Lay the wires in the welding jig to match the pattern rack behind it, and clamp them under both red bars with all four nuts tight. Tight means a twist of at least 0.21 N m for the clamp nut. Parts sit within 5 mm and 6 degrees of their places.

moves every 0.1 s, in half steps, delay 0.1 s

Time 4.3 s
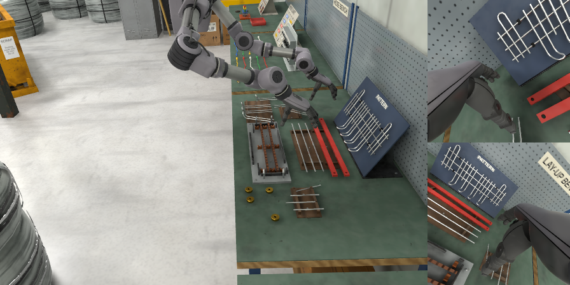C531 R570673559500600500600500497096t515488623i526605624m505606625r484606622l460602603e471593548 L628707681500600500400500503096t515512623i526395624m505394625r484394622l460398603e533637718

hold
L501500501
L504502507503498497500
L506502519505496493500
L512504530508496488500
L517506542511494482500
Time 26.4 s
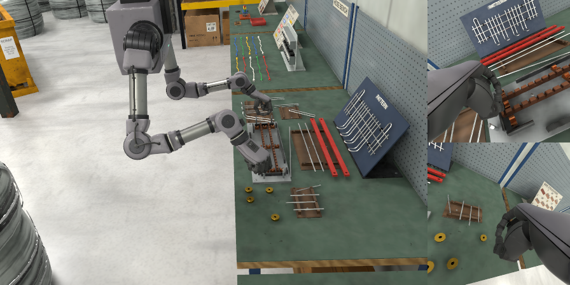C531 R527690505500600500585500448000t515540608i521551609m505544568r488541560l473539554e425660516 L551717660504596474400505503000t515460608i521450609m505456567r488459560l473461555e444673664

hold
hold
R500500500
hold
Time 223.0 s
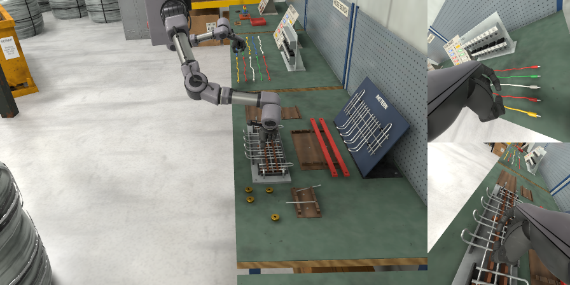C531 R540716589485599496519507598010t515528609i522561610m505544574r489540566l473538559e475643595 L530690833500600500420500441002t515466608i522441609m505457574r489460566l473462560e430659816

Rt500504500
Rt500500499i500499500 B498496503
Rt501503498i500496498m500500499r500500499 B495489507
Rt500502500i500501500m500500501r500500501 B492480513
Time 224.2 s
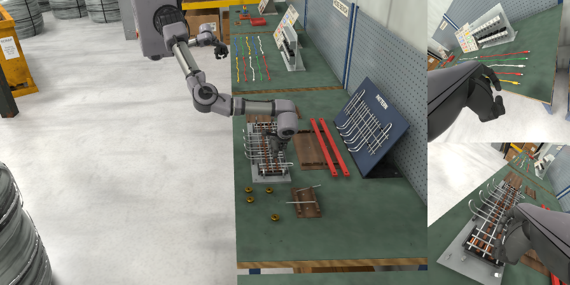C531 R551716565486599494500507600005t516532608i522560609m505544575r489540566l473538559e486643560 L497690804500600500432500427002t515466608i522441609m505457574r489460566l473462560e401659768

B473435541
B473435541
B475437540
B476440538
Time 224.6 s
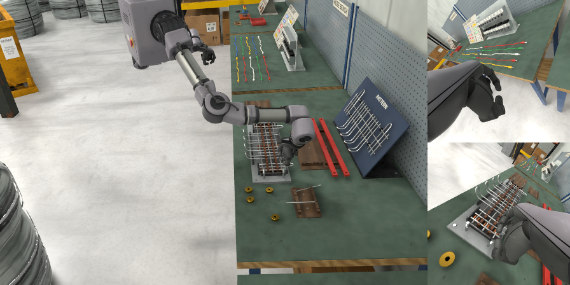C531 R560716551487599492488507599005t516532608i522560609m505544575r489540566l473538559e497643538 L477690781500600500441500419002t515466608i522441609m505457574r489460566l473462560e387659734

B478446534
B480450531
B483458527
B485465522
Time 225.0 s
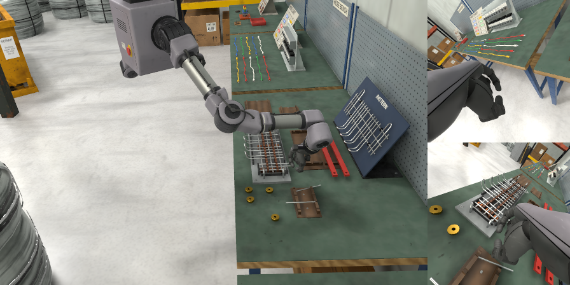C531 R569716541488599491479507598005t516532608i522560609m505544575r489540566l473538559e507643521 L465690762500600500449500414002t515466608i522441609m505457574r489460566l473462560e379659707

B488473517
B492481512
B496490507
hold
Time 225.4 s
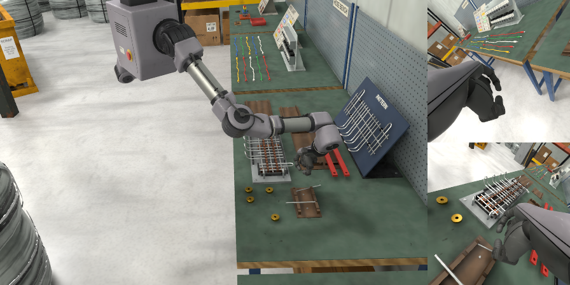C531 R573715537488599490475507597005t516532608i522560609m505544575r489540566l473538559e512643515 L460690754500600500453500412002t515466608i522441609m505457574r489460566l473462560e377659696

hold
hold
hold
hold
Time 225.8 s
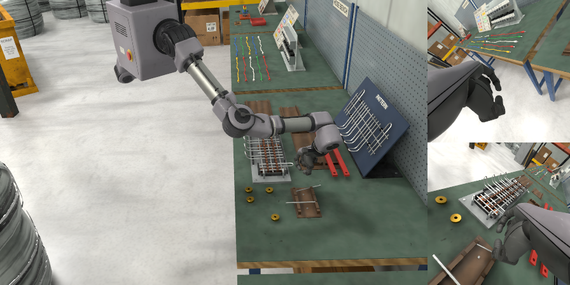C531 R573716537488599490475507597005t516532608i522560609m505544575r489540566l473538559e512643515 L460690754500600500453500412002t515466608i522441609m505457574r489460566l473462560e377659696

hold
R505500490500510497500
R509500478500522494500
R511500459500536492500
R506500448502544490500
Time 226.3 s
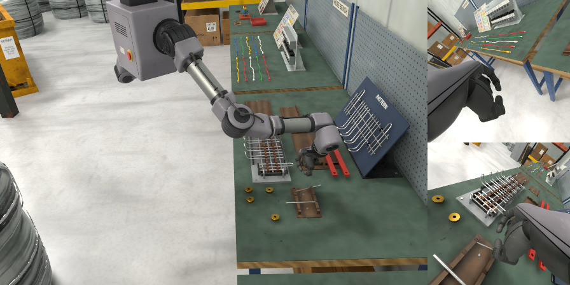C531 R574716534490599492486507599005t516532608i522560609m505544575r489540566l473538559e510640510 L460690754500600500453500412002t515466608i522441609m505457574r489460566l473462560e377659696

R493500428499552487500
R479500416498556486500
R472506423499548487500
R474514442500536492500
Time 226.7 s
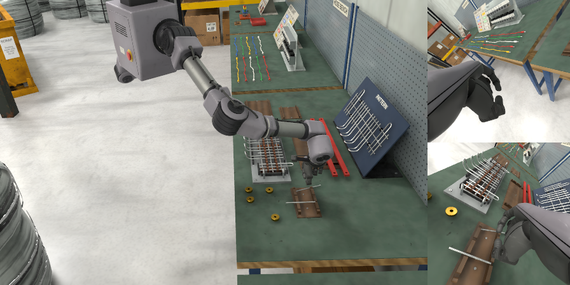C531 R572716519495600493524508597005t516532608i522560609m505544575r489540566l473538559e503621493 L460690754500600500453500412002t515466608i522441609m505457574r489460566l473462560e377659696

R483526467500520494500
R492532488
R497524500
hold
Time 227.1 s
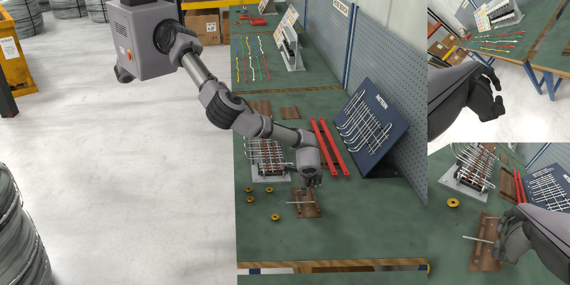C531 R570721513498600494536506593005t516532608i522560609m505544575r489540566l473538559e501623492 L460690754500600500453500412002t515466608i522441609m505457574r489460566l473462560e377659696

R501500499
hold
R500502500
R500518500
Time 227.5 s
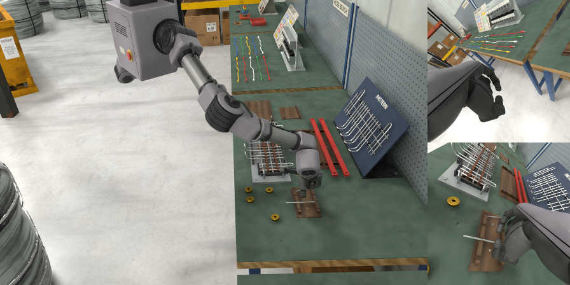C531 R570722513498600494536507593005t516532608i522560609m505544575r489540566l473538559e501623492 L460690754500600500453500412002t515466608i522441609m505457574r489460566l473462560e377659696

R500534500
R500544503
R500544500
R500534500
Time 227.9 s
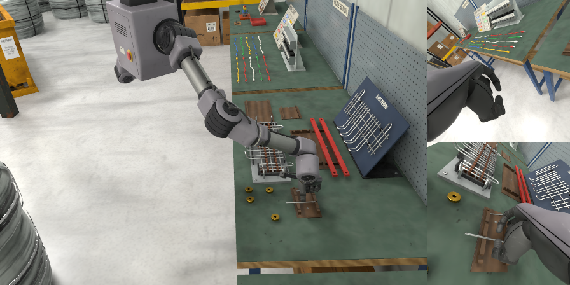C531 R570729513498600494536506593005t516532608i522560609m505544575r489540566l473538559e500634498 L460690754500600500453500412002t515466608i522441609m505457574r489460566l473462560e377659696

R500522500
R500514500
R500510500
hold
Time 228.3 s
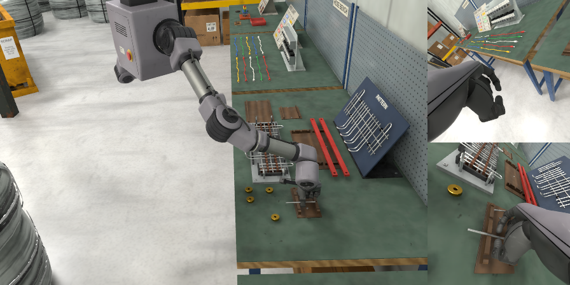C531 R570734513498600494536506593005t516532608i522560609m505544575r489540566l473538559e500637501 L460690754500600500453500412002t515466608i522441609m505457574r489460566l473462560e377659696

R500502500
hold
Rt500504500i500497500
Rt500505500i500495500
Rt500505500
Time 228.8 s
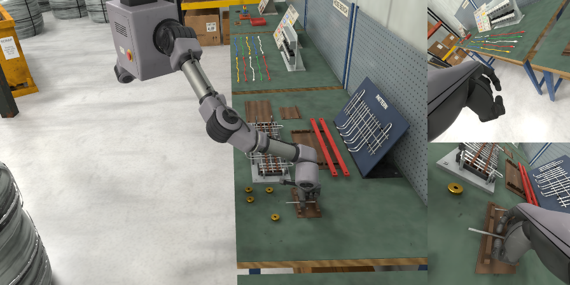C531 R570734513498600494536507593003t516534608i522559610m505544575r489540566l473538559e500637501 L460690754500600500453500412002t515466608i522441609m505457574r489460566l473462560e377659696

Rt500504500i500495500
Ri500495500
Rt500503500i500495500
Rt500503500i500501500
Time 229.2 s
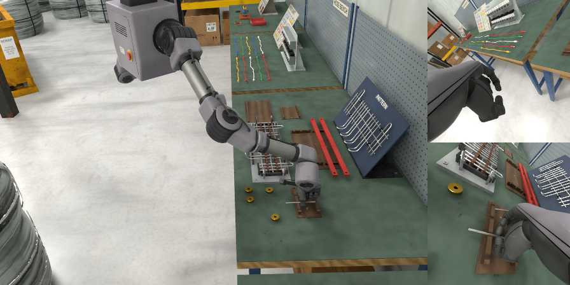C531 R570734513498600494536506593000t516539609i521553610m505544575r489540566l473538559e500637501 L460690754500600500453500412002t515466608i522441609m505457574r489460566l473462560e377659696

Rt500500499i500499499
Rt501502498i500496497m500500498r500500498l500500499
Rt500502498i499494497m500500497r500500497l500500497
Rm500500497
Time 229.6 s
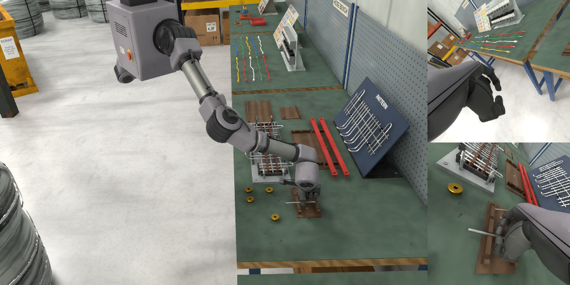C531 R570734513498600494536507593000t516539608i521553610m505544574r489540565l473538559e500637501 L460690754500600500453500412002t515466608i522441609m505457574r489460566l473462560e377659696

Rt500503498m500500497r500500497
Rm500500497r500500497l500500498
Rm500500497l500500498
Rt501502499i500497498m500500497r500500497
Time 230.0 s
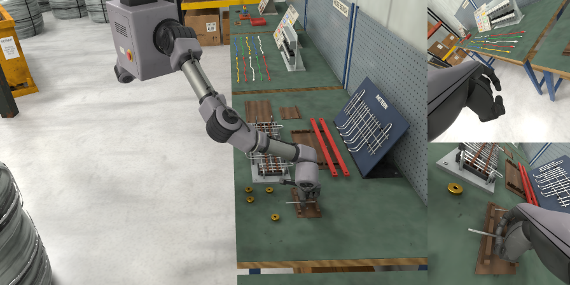C531 R570734513498600494536507593000t515539608i521553610m505544570r489540562l473538555e500638501 L460690754500600500453500412002t515466608i522441609m505457574r489460566l473462560e377659696

R500496497i500496498m500500497r500501498l500501498
R500488497t501503499m500500497r500501498
R500474497r500501499
R500462500t501502499i500497498r500501499l500501500
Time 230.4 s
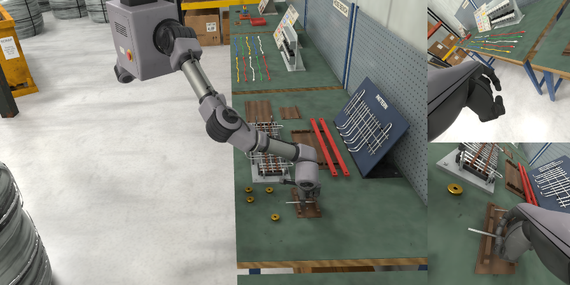C531 R570732513498600494536507593000t516539608i521553610m505544566r488541559l473539553e499635499 L460690754500600500453500412002t515466608i522441609m505457574r489460566l473462560e377659696

R500448503t500502499m500500501
R500434506500498500500r500500501l500500501
R496436528501490501500i500498499m500500502
R491454563501476501500
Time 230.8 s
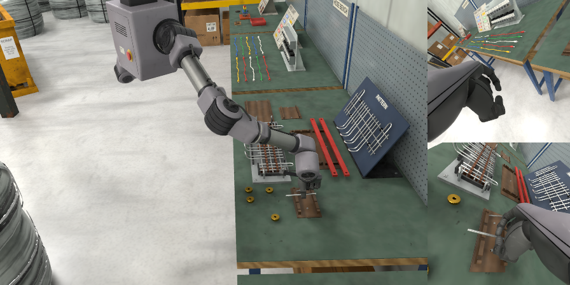C531 R570720514499600493534507594000t515539608i521553610m505544566r488542559l473539554e502619491 L460690754500600500453500412002t515466608i522441609m505457574r489460566l473462560e377659696

R487476594501466501500
R483490611501458501500
R484498618500458500500t501502499
R484500618500464500500r500500501
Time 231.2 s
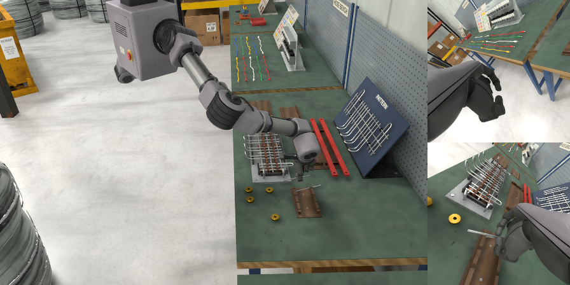C531 R566716534499600493509507599000t515539608i521553610m505544568r488541560l473539554e500627494 L460690754500600500453500412002t515466608i522441609m505457574r489460566l473462560e377659696

R483500620500472500500l500500501
R484500618500480500500
R483500617500486500500
R483500620501492501500
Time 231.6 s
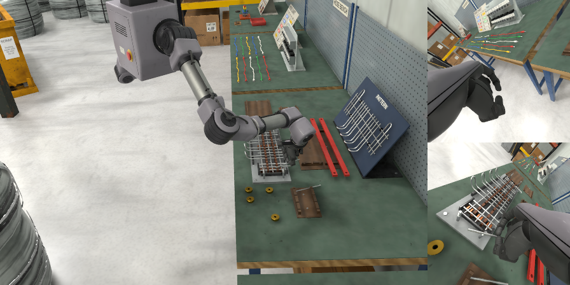C531 R563716559501600493490507599000t516539608i521553610m505544568r488541560l473539555e497647509 L460690754500600500453500412002t515466608i522441609m505457574r489460566l473462560e377660695

R483500620500500500500
R484500621500506500500
R484500621500512500500
R484500618500518500500
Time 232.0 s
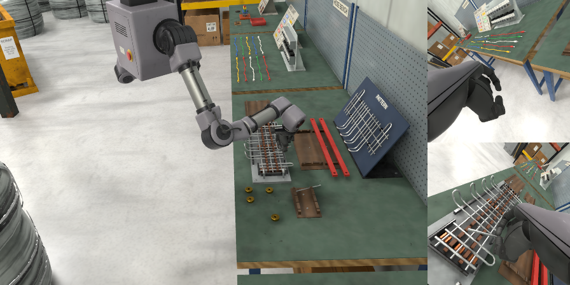C531 R559716585501600493490507599000t516539608i521553610m505544568r488541560l473539555e491664532 L460690754500600500453500412002t515466608i522441609m505457574r489460566l473462560e377660695

R484498618500524500500
R483498620500534500500
R484500618500540500500
R483502617500544500500
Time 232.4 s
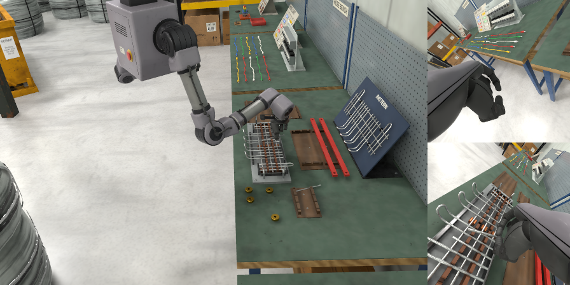C531 R555716610499600494511507599000t516539608i521553610m505544568r488541560l473539555e482673560 L460690754500600500453500412002t515466608i522441609m505457574r489460566l473462560e377660696

R486514600499538499500
R490534566499526499500t501503498i500497498
R496550534499514499500t501504498m500500499r500500499l500500499
R498552510i500496498r500500498l500500498
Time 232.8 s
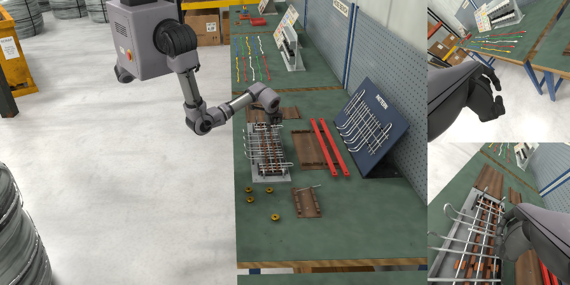C531 R552720628497600494535507593000t516539608i521553610m505544568r488541560l473539555e474673578 L460690754500600500453500412002t515466608i522441609m505457574r489460566l473462560e377659696

R499538501m500500498
R499520499
Rt500503499i500498499
Rm500500501r500500501l500500501
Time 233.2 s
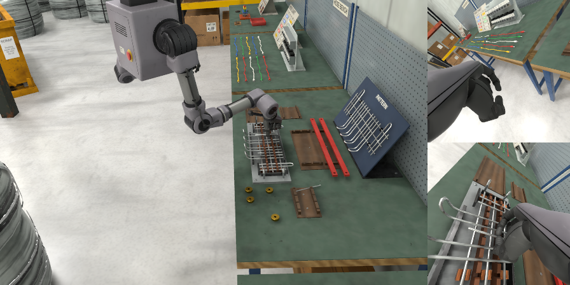C531 R552727629497600493536507593000t516539608i521552610m505544566r488541559l473539553e474673578 L460690754500600500453500412002t515466608i522441609m505457574r489460566l473462560e377659696

Rm500500502
R501502499
R501508499500496500500
R501510501500494500500
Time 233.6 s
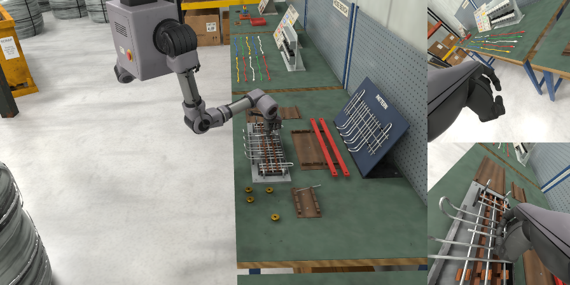C531 R552727629497600493535507593000t515539608i521553610m505544567r488541560l473539554e474673577 L460690754500600500453500412002t515466608i522441609m505457574r489460566l473462560e377659696

R501510501500494500500
R501512501
R501512499
R500510500
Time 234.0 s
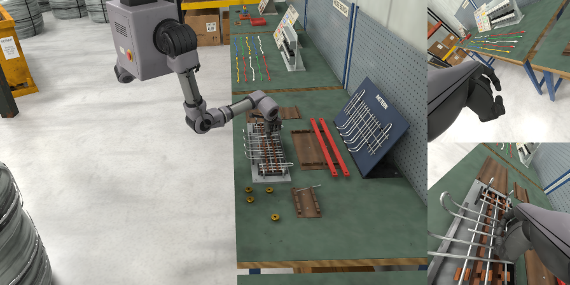C531 R553730629497600493532507594000t515539608i521553610m505544567r488542560l473539554e475673577 L460690754500600500453500412002t515466608i522441609m505457574r489460566l473462560e377659696

R499506499
Rt501502499i500498499
Rt500501500i500499500
Rt500499500i500501500
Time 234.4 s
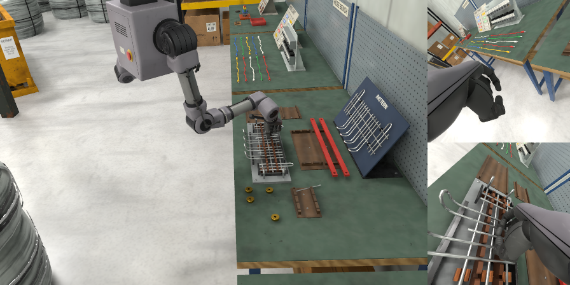C531 R553730629498600494532507594000t515539608i521553610m505544567r488542560l473539554e475673577 L460690754500600500453500412002t515466608i522441609m505457574r489460566l473462560e377659696

hold
Rt500498500i500502500
Ri500502500
Rt500496500i500505501
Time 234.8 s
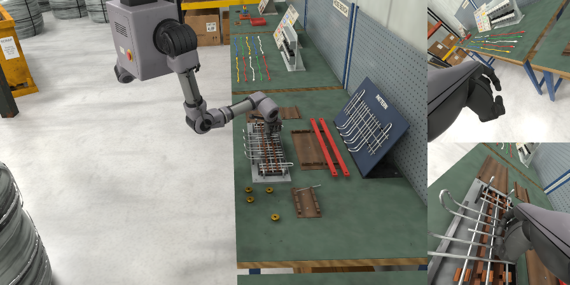C531 R553730629498600494532507594000t515538608i521554610m505544567r488542560l473539554e475673577 L460690754500600500453500412002t515466608i522441609m505457574r489460566l473462560e377659696

Rt500498500i500505501
Ri500505501
Ri500505501
hold
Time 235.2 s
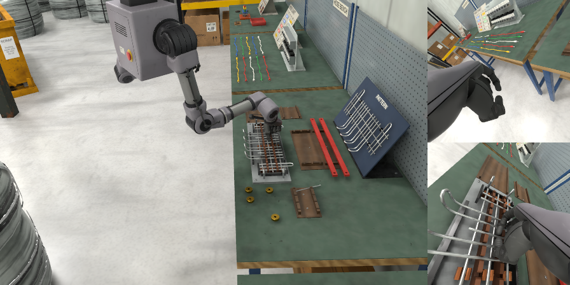C531 R553731629498600494532507594000t515535608i522556609m505544567r488542560l473539554e475673577 L460690754500600500453500412002t515466608i522441609m505457574r489460566l473462560e377659696

Ri500505502
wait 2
R501482501
R501460501t500499500i500506503
R503440494t500498500i500503500m500500503r500499503l500499503
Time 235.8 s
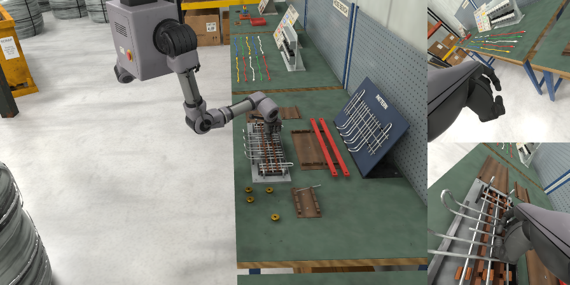C531 R553728629498600494532507595002t515535608i522561611m505544567r488542560l473539554e475673577 L460690754500600500453500412002t515466608i522441609m505457574r489460566l473462560e377659696

R505434479500498500500i500500499m500500505r500499505l500499504
R513448447500496500500i500498498m500500505r500499505l500499504
R522472414500494500500m500500504l500500503
R527490393499492501500r500500502
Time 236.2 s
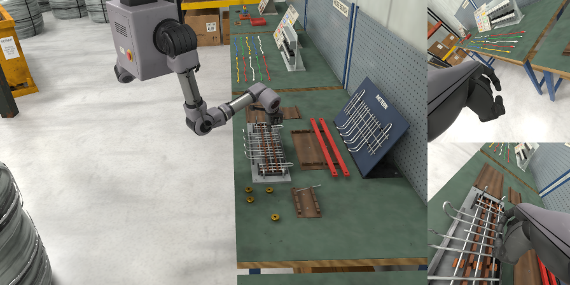C531 R555716621498600494530507595004t515533608i522561610m505544572r489540564l473538558e478673567 L460689754500600500453500412002t515466608i522441609m505457574r489460566l473462560e377659696

R528498386500490503500l500500501
R530500382501490501500
R531500384500490500500
R530502385500492500500
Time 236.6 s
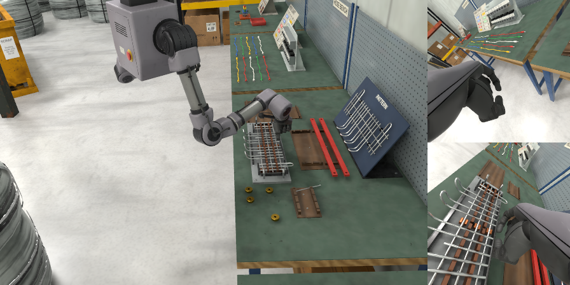C531 R561716597498600493523507597004t515533608i522561609m505544574r489540566l473538559e487668538 L460690754500600500453500412002t515466608i522441609m505457574r489460566l473462560e377659696

R530502385501492501500
R528500384501490501500
R530500382500490500500
R530500382500492500500
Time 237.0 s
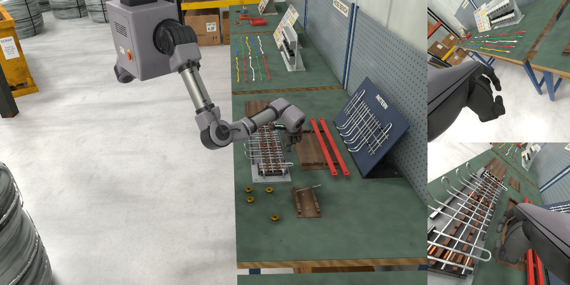C531 R568716572498600493516507598004t515533608i522561609m505544574r489540566l473538559e496653515 L460690754500600500453500412002t515466608i522441609m505457574r489460566l473462560e377659696

R530500382500492500500
R528500384500492500500
R528504386500490500500
R522516412500492500500
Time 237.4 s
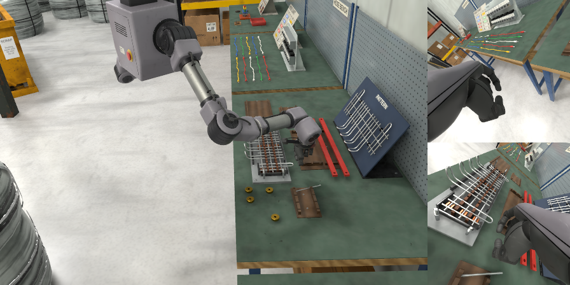C531 R574716547499600493510507599004t515533608i522561609m505544574r489540566l473538559e503639504 L460690754500600500453500412002t515466608i522441609m505457574r489460566l473462560e377659696

R515530440500496500500
R507542469
R503544492
R500530500
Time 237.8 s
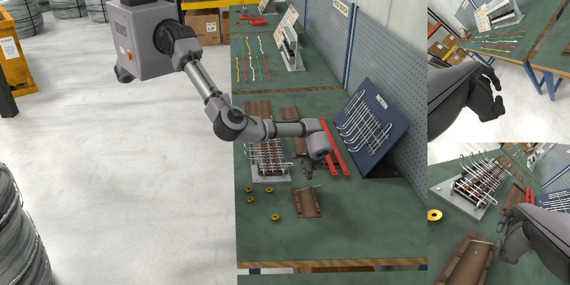C531 R577722536499600494507506600004t515533608i522561609m505544574r489540566l473538559e505642509 L460690754500600500453500412002t515466608i522441609m505457574r489460566l473462560e377659696

hold
hold
hold
R506500503500498500500t500499500
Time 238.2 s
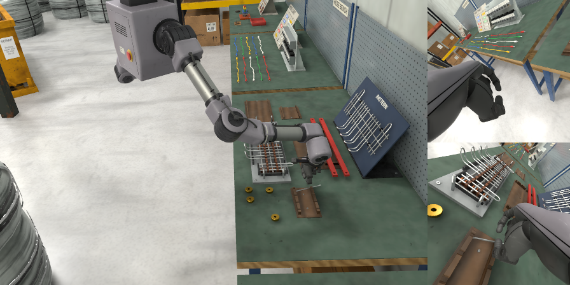C531 R577725536499600493507507599004t515533608i522561609m505544574r489540566l473538559e505643510 L460690754500600500453500412002t515466608i522441609m505457574r489460566l473462560e377659696

R510500505
R508500503
hold
hold
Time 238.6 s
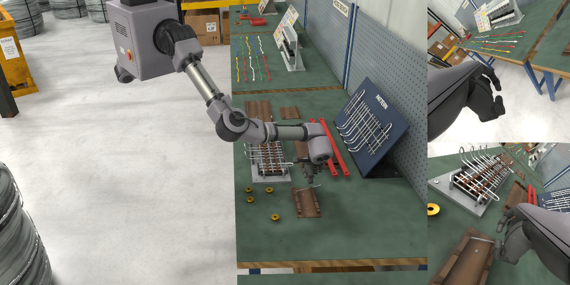C531 R579725536499600493506507600005t515532608i522561609m505544574r489540566l473538559e507644512 L460690754500600500453500412002t515466608i522441609m505457574r489460566l473462560e377659696

hold
R500518500
R501536501
R498546504
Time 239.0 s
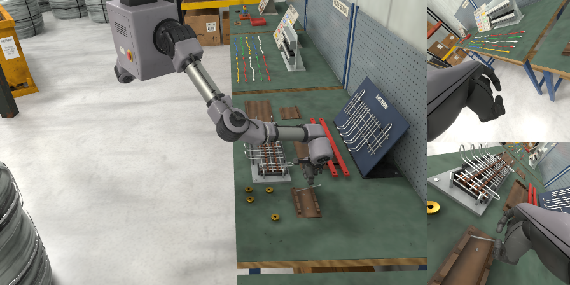C531 R579729536499600493506507600005t515532608i522561609m505544574r489540566l473538559e507646515 L460690754500600500453500412002t515466608i522441609m505457574r489460566l473462560e377659696

R500542503
R500532500
R500522500
R499514499
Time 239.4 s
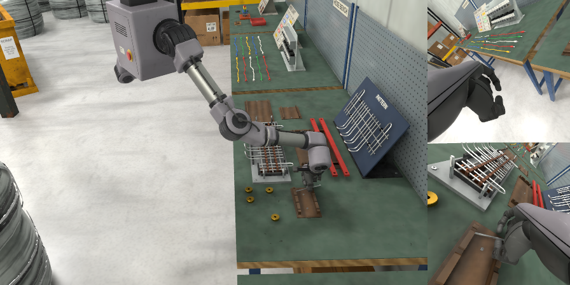C531 R579736537499600493506507600005t515532608i522561609m505544574r489540566l473538559e509649521 L460690754500600500453500412002t515466608i522441609m505457574r489460566l473462560e377659696

R500512500
R501508499
hold
Ri500501501
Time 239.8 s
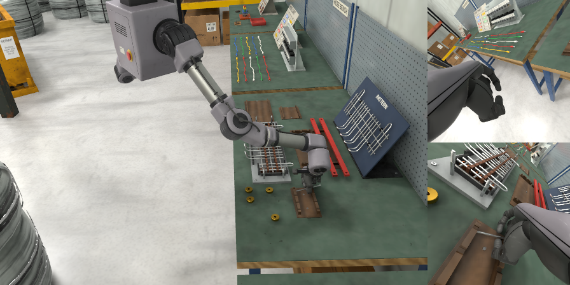C531 R578737537499600493506507600005t516532608i522560609m505544574r489540566l473538559e510650522 L460690754500600500453500412002t515466608i522441609m505457574r489460566l473462560e377659696

hold
Rt500502500i500500501
Rt500505500i500496501
hold
R501500499t499504500
R500500497t499503500i500496501
Rt499503500i500496501
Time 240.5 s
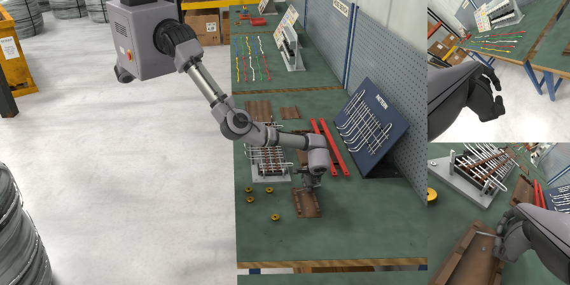C531 R579737537499600493507507600000t517536609i522556609m505544574r489540566l473538559e510650522 L460690754500600500453500412002t515466608i522441609m505457574r489460566l473462560e377659696

Rt499503499i500495500
Rt499504500i500496500
Rt499500499i500499499
Rt500503498i500497498m500500499r500500499l500500499
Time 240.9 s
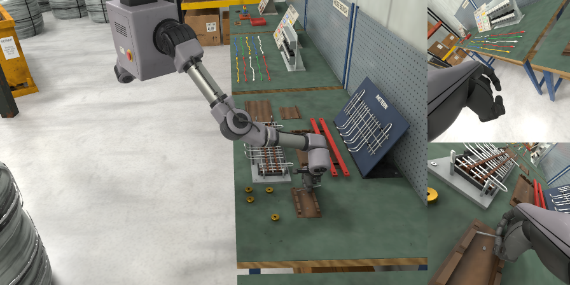C531 R578737536499600493507507600000t516538609i521553610m505544574r489540566l473538559e510650522 L460690754500600500453500412002t515466608i522441609m505457574r489460566l473462560e377659696

Rt500504497i500496497m500500497r500500497l500500497
hold
Rm500500497r500500497
Rm500500497r500500497l500500498
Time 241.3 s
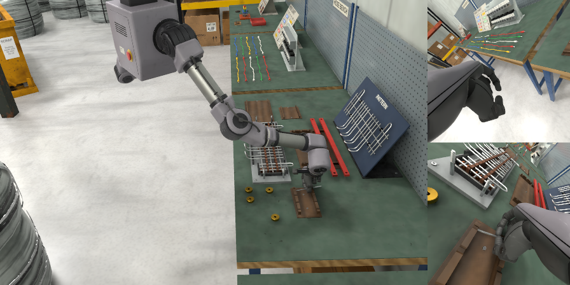C531 R578737536499600493507507600000t516538608i521553609m505544571r489540563l473538557e510650522 L460690754500600500453500412002t515466608i522441609m505457574r489460566l473462560e377659696

hold
R500498500m500500497r500500497l500500498
R500492500
R501482501m500500497r500501498l500501498
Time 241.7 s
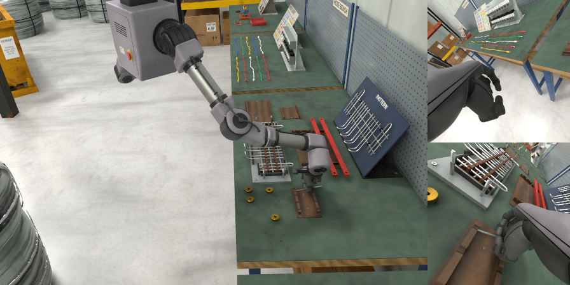C531 R578737536499600493507507600000t516538608i521553609m505544568r489540560l473538555e509649521 L460690754500600500453500412002t515466608i522441609m505457574r489460566l473462560e377659696

R503468500
R501456499t500502499i500497498r500501499
R499438499t500501500i500497499
R499428499m500500501r500500501l500500501
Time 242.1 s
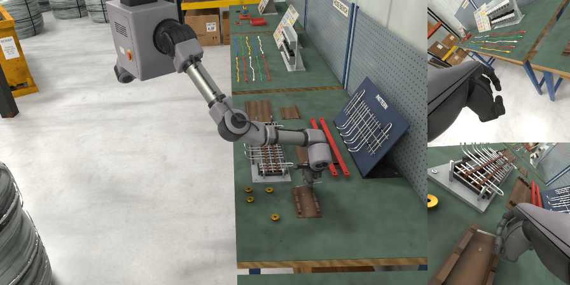C531 R579729536500600493506507600000t516538608i521553609m505544566r488542558l473539553e507645513 L460690754500600500453500412002t515466608i522441609m505457574r489460566l473462560e377659696

R500432500m500500502r500500502
R500444500t500502499i500497498
R499470501t501503499i500496498
Ri500497498
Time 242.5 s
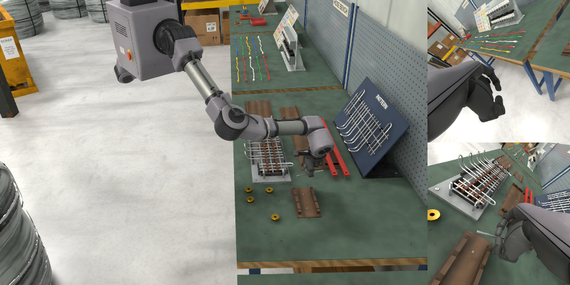C531 R579716536500600493506507600000t516538608i521552610m505544567r488542560l473539554e506637505 L460690754500600500453500412002t515466608i522441609m505457574r489460566l473462560e377659696

Rt500503499
hold
hold
hold
